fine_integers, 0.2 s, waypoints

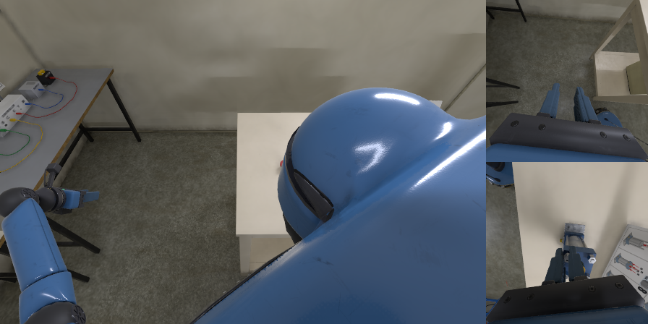R 41 -760 170, 0 0 -100, 86 -51 0, 12. L 722 9 208, 31 -48 -82, -84 -54 0, 30. Base. Head -48 52. Camera 80 -56 876, 41 -46 -79, -74 -67 0
4109,-75976,17049,-27249,-15573,5,1224,72210,904,20752,24164,-13134,7573,3036,0,0,0,-8388,9076

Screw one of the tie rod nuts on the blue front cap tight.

4534,-76300,17016,-30295,-8195,5,22,72206,962,20718,24162,-13132,7568,3036,29,28,1,-8372,9078
